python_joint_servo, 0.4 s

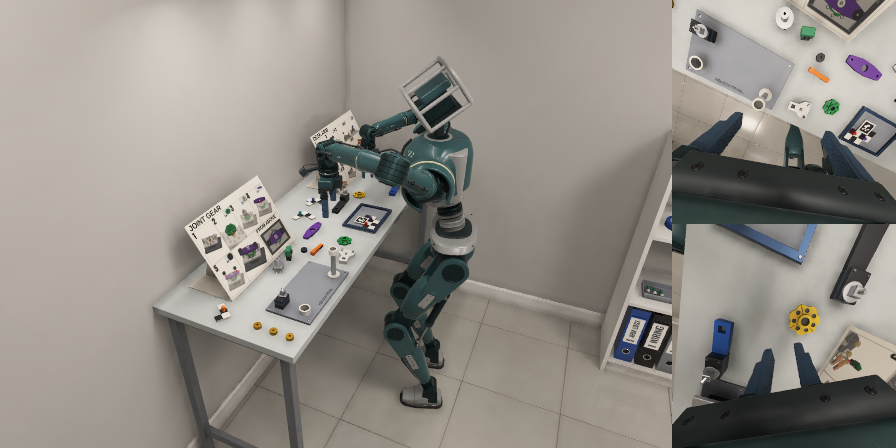R joints 83 81 -89 128 -94 86 -65, 335 -327 96, 0 1 -100, 93 36 0, 29. L joints -25 127 37 116 123 -81 43, 376 277 265, 0 0 -100, 0 -100 0, 110. Torso joints 410. Base. Camera 27 1709 1096, 19 -83 -52, -98 -21 -3
right.servo_j([1.445, 1.421, -1.553, 2.230, -1.641, 1.495, -1.128])
right.gripper.move(0.029)
left.servo_j([-0.429, 2.224, 0.640, 2.024, 2.148, -1.415, 0.752])
left.gripper.move(0.110)
torso.move(0.410)
base.move(0.000, 0.000, 0.000)

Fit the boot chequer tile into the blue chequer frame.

right.servo_j([1.406, 1.592, -1.511, 1.970, -1.609, 1.472, -1.286])
left.servo_j([-0.429, 2.225, 0.640, 2.024, 2.148, -1.415, 0.752])
